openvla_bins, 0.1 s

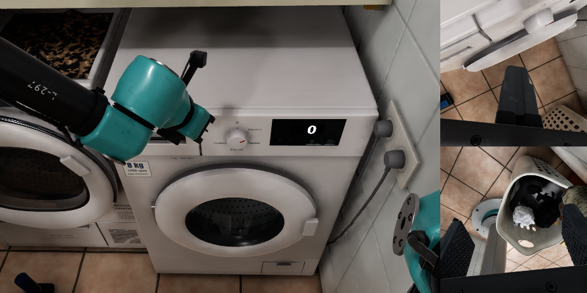R 249 215 400, 3 66 75, 73 50 -47, 94. L -44 -36 703, 30 23 93, 81 46 -37, 0. Camera 1380, -3 -66 -75

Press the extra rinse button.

128 128 128 128 128 128 255 143 133 131 137 130 121 0
